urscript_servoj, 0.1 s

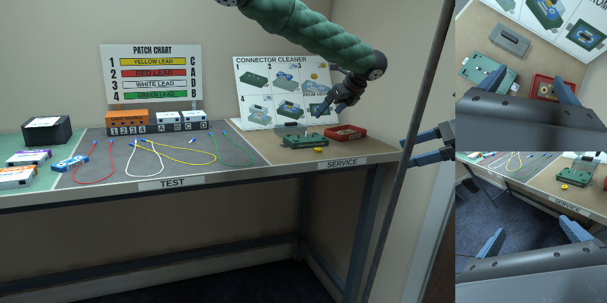R joints -23 6 1 126 55 -66 117, 498 -138 97, 49 71 -51, 84 -53 8, 110. L joints 71 6 -106 72 38 -78 -69, 879 -111 99, 54 28 -79, 47 -88 1, 96. Torso joints 944. Base. Camera -96 322 341, 93 -8 -36, -8 -100 1
servoj([-0.4037, 0.1023, 0.0255, 2.1931, 0.9525, -1.1556, 2.0361]) # right
rq_move(0) # right
servoj([1.2474, 0.0962, -1.8447, 1.2604, 0.6701, -1.3658, -1.1956]) # left
rq_move(33) # left
set_torso([0.944])
set_base([0.000, 0.000, 0.0000])

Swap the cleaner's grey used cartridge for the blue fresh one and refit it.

servoj([-0.4042, 0.1032, 0.0269, 2.1914, 0.9551, -1.1547, 2.0342]) # right
servoj([1.2593, 0.1943, -1.8502, 1.3714, 0.6681, -1.3939, -1.1542]) # left
rq_move(26) # left
set_base([0.000, 0.000, 0.0003])
